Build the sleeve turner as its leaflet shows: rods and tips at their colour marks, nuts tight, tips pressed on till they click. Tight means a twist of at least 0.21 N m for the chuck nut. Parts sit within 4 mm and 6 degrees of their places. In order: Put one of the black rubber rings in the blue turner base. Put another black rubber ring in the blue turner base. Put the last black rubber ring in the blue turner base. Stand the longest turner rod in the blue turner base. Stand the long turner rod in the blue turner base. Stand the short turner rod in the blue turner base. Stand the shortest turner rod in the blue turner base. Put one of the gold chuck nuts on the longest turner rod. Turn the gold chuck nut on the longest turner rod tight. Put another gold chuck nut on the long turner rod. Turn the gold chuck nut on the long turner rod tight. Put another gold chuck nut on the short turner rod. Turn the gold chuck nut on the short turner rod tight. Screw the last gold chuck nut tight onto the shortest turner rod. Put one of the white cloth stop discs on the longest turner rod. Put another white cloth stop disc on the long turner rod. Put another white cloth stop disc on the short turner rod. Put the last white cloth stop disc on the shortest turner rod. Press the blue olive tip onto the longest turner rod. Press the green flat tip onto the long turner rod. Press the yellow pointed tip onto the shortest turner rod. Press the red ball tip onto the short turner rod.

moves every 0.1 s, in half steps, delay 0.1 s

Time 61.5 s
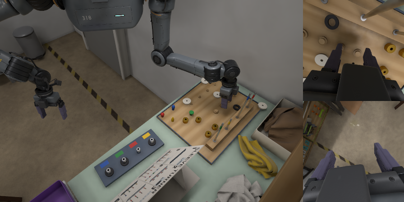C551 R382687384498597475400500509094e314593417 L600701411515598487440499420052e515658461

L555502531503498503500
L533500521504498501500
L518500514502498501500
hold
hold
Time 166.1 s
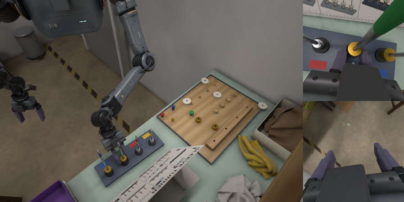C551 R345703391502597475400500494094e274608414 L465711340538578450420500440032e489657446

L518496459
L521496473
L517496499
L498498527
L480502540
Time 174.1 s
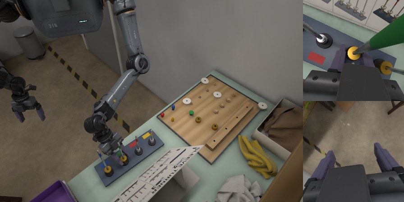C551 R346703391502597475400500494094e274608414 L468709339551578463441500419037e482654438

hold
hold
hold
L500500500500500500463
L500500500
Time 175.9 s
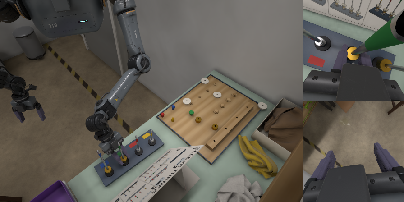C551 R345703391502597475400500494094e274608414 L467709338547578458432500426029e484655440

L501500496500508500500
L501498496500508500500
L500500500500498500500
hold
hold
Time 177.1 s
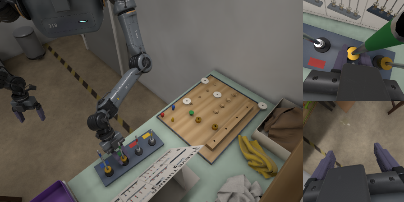C551 R346703391502597475400500494094e274608414 L467709338544578455429500430029e485656441

hold
hold
L500500500500504500515
L500500500500502500513
hold
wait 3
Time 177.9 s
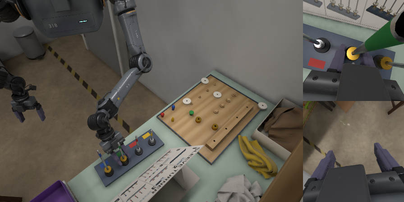C551 R345703391502597475400500494094e274608414 L467709338544578455428500431042e485656442

L497496503
L493490508
L486480516
L478468529
L477464537
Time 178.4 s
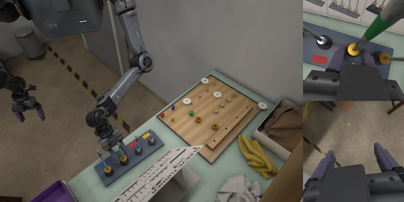C551 R346703391502597475400500494094e274608414 L465706341544578455428500431042e487656442

L489468541500502500500
L510478546
L536488550500502500500
L557496557500504500500
L570500561500506500500
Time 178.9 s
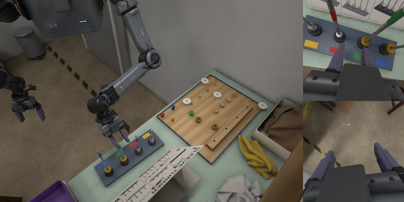C551 R345703391502597475400500494094e274608414 L467699354542578453426500432042e497655449

L578502564501506498500
L580502564501506498500
L579504562500506500500
L581508561500506500500
L582506559500506500500
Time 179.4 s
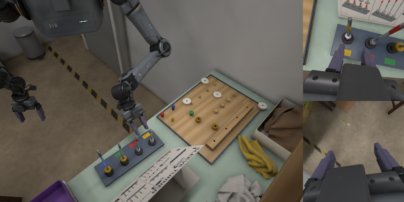C551 R346703391502597475400500494094e274608414 L489700371540578451422500437042e511657473

L586504554500506500500
L589502550500504500500
L589502550500504500500e453516590
L589502548498504499500e448514573
L594502548499504497500
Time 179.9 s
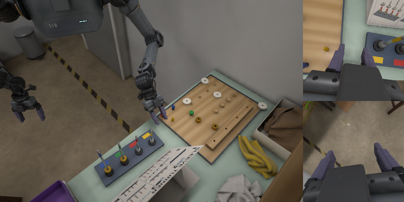C551 R345703391502597475400500494094e274608414 L510701384537578449419500441042e504662502

L594502546501506498500
L596502542500506500500
L594502540500504500500e482508503
L595502538500504500500e508498496
L588500533500506500500
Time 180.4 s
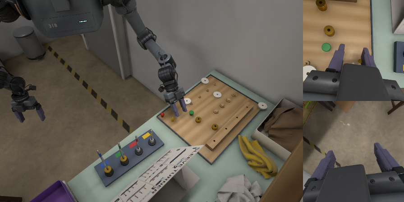C551 R345703391502597475400500494094e274608414 L539702397534578447416500446042e491666510

L571502528
L552502521500502500500
L533500515
L518498508
L508500503
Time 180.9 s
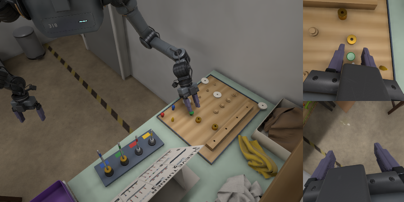C551 R346703391502597475400500494094e274608414 L554702403533577446414500448042e496664509

hold
hold
L504506495
L508516488
L515528480502502501500
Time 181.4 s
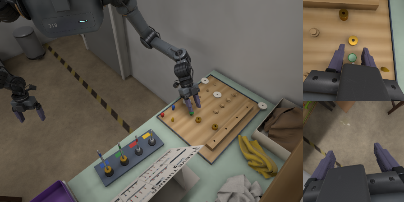C551 R345703391502597475400500494094e274608414 L555703403533578446414500448042e497664509

L520538471
L522542465
L519542468
L513532479
L508520488
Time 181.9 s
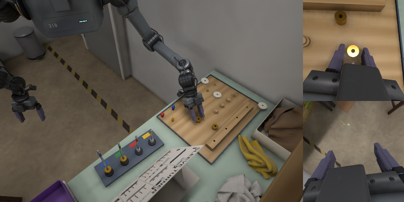C551 R345703391502597475400500494094e274608414 L560713395532578446414500449042e500664502

L504508495
hold
hold
L499500502501500498460
L500500500501500498460
L500500500500500500460
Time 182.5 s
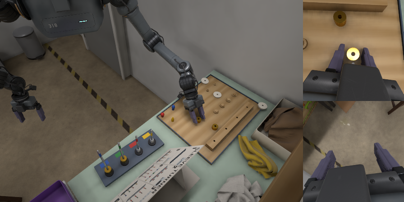C551 R346703391502597475400500494094e274608414 L561715394532578446414501449042e501664500

hold
hold
L500500500500498500471
hold
L500500500500500500500
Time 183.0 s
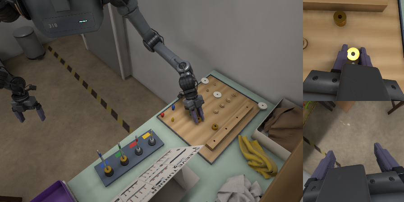C551 R346703391502597475400500494094e274608414 L561715394533578447414501449029e501664500

hold
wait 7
L500490500
L500478500
L495460496
L486446491
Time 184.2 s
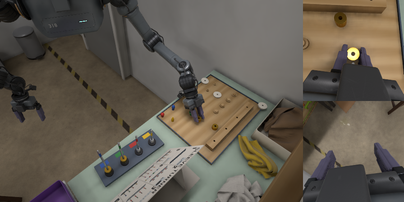C551 R345703391502597475400500494094e274608414 L561713394533578447414501448029e501664500

L468444481
L449450470500498500500
L431458460
L421462453500496500500
L417462452
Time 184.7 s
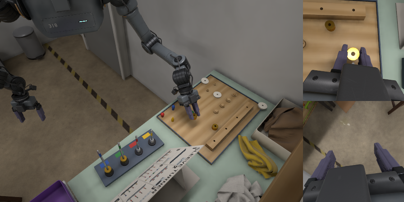C551 R346703391502597475400500494094e274608414 L550699388533578447415501448029e498666497

L415462451500498500500
L416462453499498502500
L418462454499496502500
L418462454500496500500
L416462453
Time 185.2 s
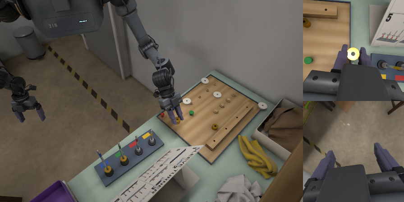C551 R345703391502597475400500494094e274608414 L529689376534578448416500445029e494668488

L416462453500498500500
L415460451
L418458450500496500500
L421460451
L423466451500498500500
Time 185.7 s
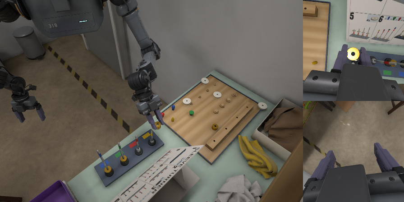C551 R345703391502597475400500494094e274608414 L506679363536578449418501443029e498664473

L423472453499498502500
L433482459
L449494469500498500500
L470504482
L488508492
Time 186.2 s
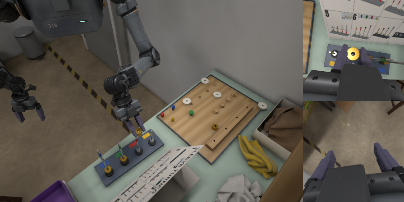C551 R345703391502597475400500494094e274608414 L485671351538578450420501440029e497659456

L496508499
hold
hold
hold
L499502502
L499508504
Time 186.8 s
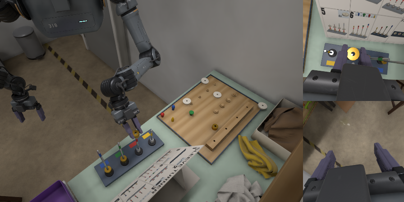C551 R345703391502597475400500494094e274608414 L483673350538578450420500440029e497659455

L499520504
L501528503
L502524501
L500516500
L500508500
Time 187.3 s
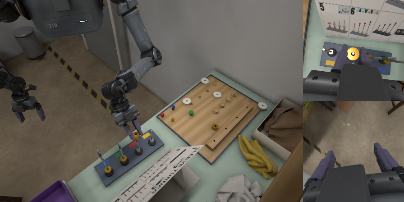C551 R346703391502597475400500494094e274608414 L483678350538578450420501440029e499659457

hold
L500500500
hold
L499502497
L501510498
L500520500
